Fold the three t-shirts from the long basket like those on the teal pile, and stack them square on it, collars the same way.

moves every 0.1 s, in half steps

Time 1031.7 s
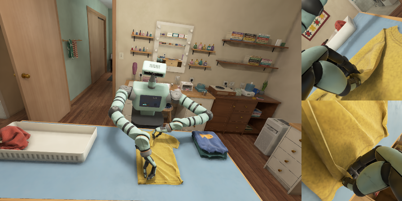C524 R510670378472575439594535500000t513537602i517548604m504547604e452618453 L527670456464593498592536513000t513464602i518454605m503454604e630626492

R499498502497500501500
R497496503 L497498503
hold
hold
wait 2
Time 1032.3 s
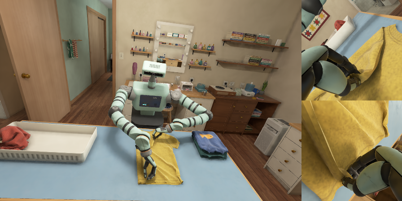C524 R510670378472574439594535500000t513537602i517548604m504547604e452618453 L528671456464593498593536513000t513464602i518454605m503454604e630627492

hold
Rt501511496 Li499511496
Rt501506498i500493498m500499499 Lt501494498i499507498m500501500
Rt500497501i501499500m500502501 L499496502t501503501i499499500m500496501
Rt499491502i501502501m500504501 Lt500508502i500495500m500494501
Rt499490502i501503501m500504501 Lt500509502i500494500m500494501
Ri500503501 Li500495500m500496501
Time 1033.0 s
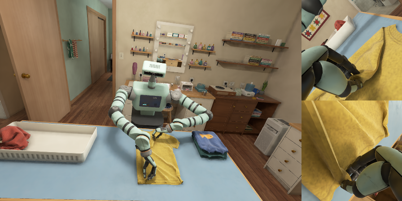C524 R510670378472574439594535500008t513530604i518550605m504550605e452618453 L528670456464593498593536513008t512470604i518450605m503449605e630627492

Rt500495501i500504500m500503500 Lt500505501i500496501m500497501
R501496503t500494500i500506500m500505500 L499496502t500507500i500494500m500494500
Rm500505500
hold
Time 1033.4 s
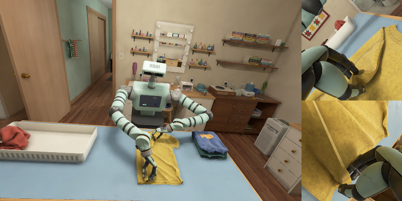C524 R510670378472574439594535500020t512523604i518556605m504555605e453618453 L528670456464593498593536513021t512478604i518444605m503444605e630627493

R499496504 L499496504
hold
Rt500497500i500503500m500503500 Lt501503500i500497500m500497500
Rt500494500i500505500m500506500 Lt500506500i500493500m500493500
